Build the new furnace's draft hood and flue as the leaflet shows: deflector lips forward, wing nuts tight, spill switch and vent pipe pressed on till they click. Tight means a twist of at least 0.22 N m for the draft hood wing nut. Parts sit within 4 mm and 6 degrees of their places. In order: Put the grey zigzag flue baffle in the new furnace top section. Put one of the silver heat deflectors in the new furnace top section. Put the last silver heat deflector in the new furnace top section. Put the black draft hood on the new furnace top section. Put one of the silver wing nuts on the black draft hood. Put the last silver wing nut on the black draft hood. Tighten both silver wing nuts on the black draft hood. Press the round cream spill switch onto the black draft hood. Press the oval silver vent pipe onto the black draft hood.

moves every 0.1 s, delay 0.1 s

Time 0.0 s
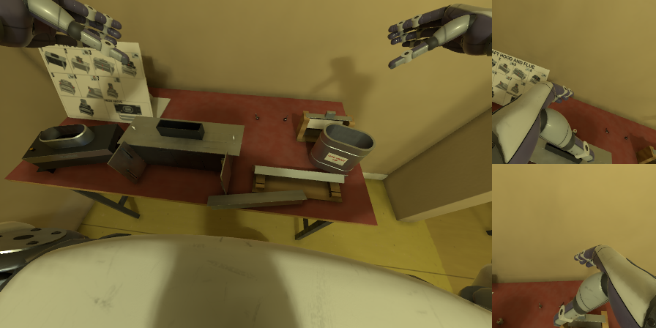C557 R580543351428559535531483594096t515488623i521606624m504606625r487607622l472604602e628579258 L439533332568562538545505411096t515512623i521394624m504394625r487393622l472396602e359556260

hold
R500499500 L500499500
R500495500e500495500 L500495500e500495500
R500490500e500490500 L500490500e500490500
R500484500e500484500 L500484500e500485501
R500480500e500480500 L500480500e500480500
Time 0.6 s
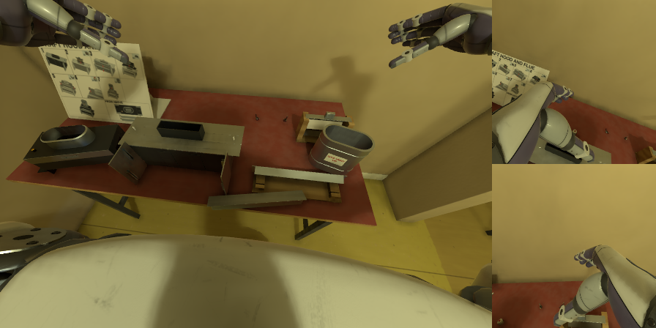C557 R580542351428559535531483594096t515488623i521606624m504606625r487607622l472604602e628579258 L439533332568562538545505411096t515512623i521394624m504394625r487393622l472396602e359555260

R500475500e500476501 L500475500e499473498
R500471500e500473503 L500471500e498465494
R500473500e500475502 L500473500e499469496
R500476500e500477500 L500476500e500475499
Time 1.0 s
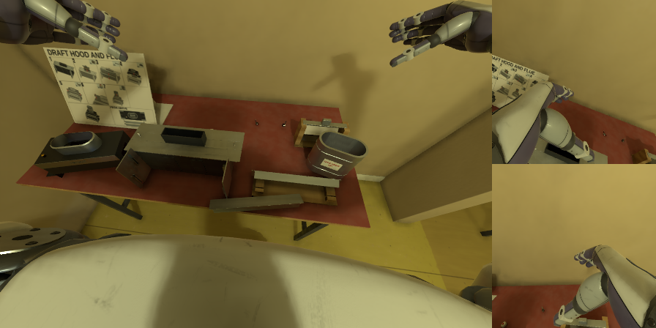C557 R580541352428559535531483594096t515488623i521606624m504606625r487607622l472604602e628577258 L439531332568562538545505411096t515512623i521394624m504394625r487393622l472396602e359551258

R500477500e500477500 L500477500e500477500
R500478500e500478500 L500478500e500478500
R500479500e500479500 L500479500e500479501
R500480500e500479499 L500479500e500481501
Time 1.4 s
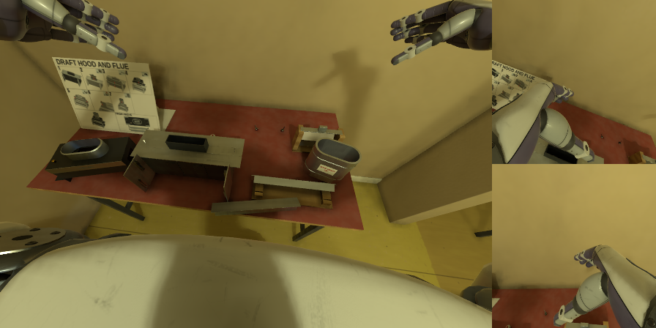C557 R580541351428559535531483594096t515488623i521606624m504606625r487607622l472604602e628578258 L439531332568562538545505411096t515512623i521394624m504394625r487393622l472396602e359552258

R500478500e500478500 L500478500e500478500
R500478500e500478500 L500477500e500477500
R500478500e500479500 L500479500e500478500
R500479500e500479499 L500479500e500480501
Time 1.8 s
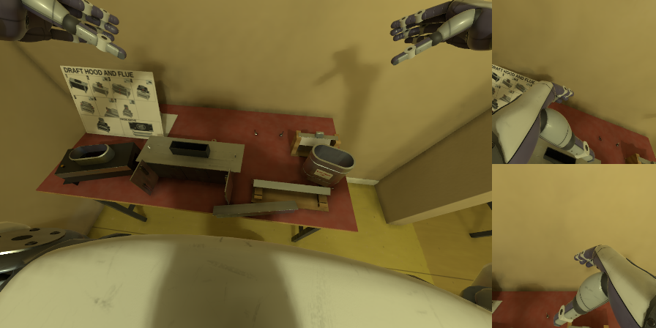C557 R580541351428559535531483594096t515488623i521606624m504606625r487607622l472604602e628578258 L439531332568562538545505411096t515512623i521394624m504394625r487393622l472396602e359552258

R500477500e500477500 L500478500e500478500
R500478500e500478499 L500478500e500479501
R500478500e500477500 L500478500e500478500
R500477500e500477500 L500477500e500477500
